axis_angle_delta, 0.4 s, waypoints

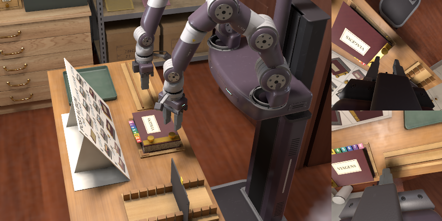R 396 -169 976, 0 0 -100, -6 -100 0, 0. L 375 96 992, -1 1 -100, -47 88 1, 40. Base. Camera 842 1343 2129, -26 -73 -63, -95 32 2

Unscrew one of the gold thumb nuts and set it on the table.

right position: 0.0 0.0 0.0; gripper: 0.0
left position: -0.4 -1.2 -2.6; rotation: -0.02 0.00 -1.00 33.8
base: 0.0 0.0 0.0
